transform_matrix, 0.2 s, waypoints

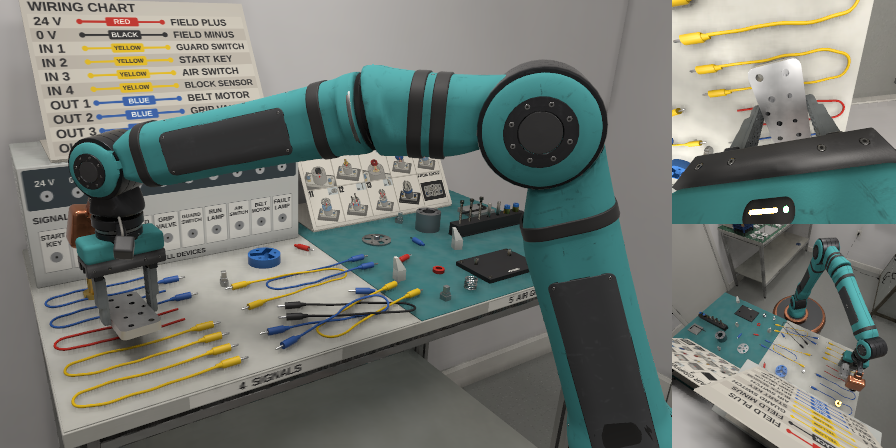R 402 662 58, 0 0 -100, -46 89 0, 59. Base. Camera -397 497 485, 92 -17 -35, -17 -98 2
matrix: -0.890 -0.456 -0.003 0.402 -0.456 0.890 -0.004 0.662 0.005 -0.002 -1.000 0.058; gripper: 0.059
base: 0.000 0.000 0.000

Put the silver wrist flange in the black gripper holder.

matrix: -0.830 -0.558 -0.004 0.416 -0.558 0.830 -0.001 0.607 0.004 0.001 -1.000 0.076; gripper: 0.047
